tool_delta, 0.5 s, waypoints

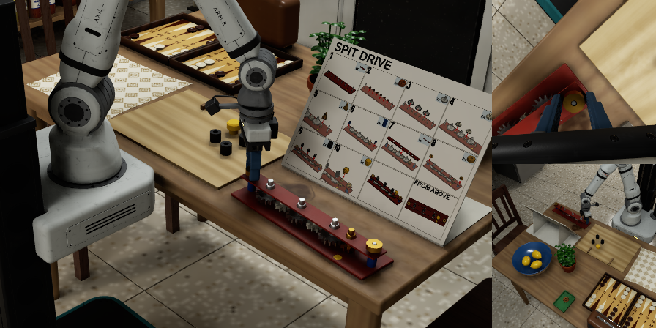R 42 863 1459, -1 100 0, -15 0 99, 35. Base. Camera 920, 2 50 86, 100 -3 0

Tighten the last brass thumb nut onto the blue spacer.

R500500500501500438500 B500500500
